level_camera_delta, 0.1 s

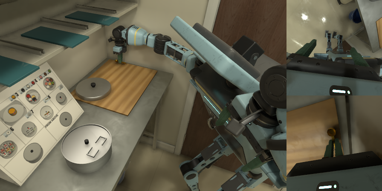R -138 690 1247, 0 100 0, 37 0 93, 7. L 231 376 297, -7 98 20, -28 -21 94, 110. Base. Camera 1582, 2 63 78, 100 -4 0

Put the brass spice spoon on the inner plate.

R500484500500500500493 L500500500 B500500500
